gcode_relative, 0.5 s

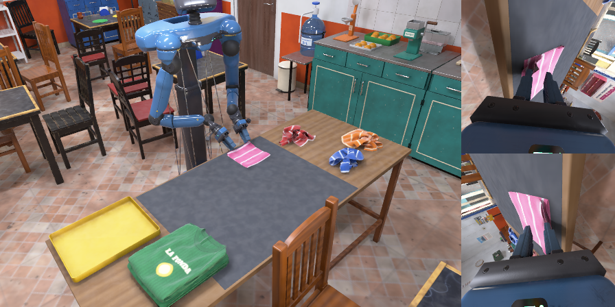R 381 -44 839, 80 17 -58, -59 0 -81, 26. L 384 72 840, 80 -17 -58, 59 0 81, 26. Base. Camera 1760 -1156 1981, -65 52 -56, 64 77 -3

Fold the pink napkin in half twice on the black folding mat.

T1 G91 G1 X-23.5 Y0.4 Z8.8
T2 G91 G1 X-24.5 Y-0.9 Z7.9
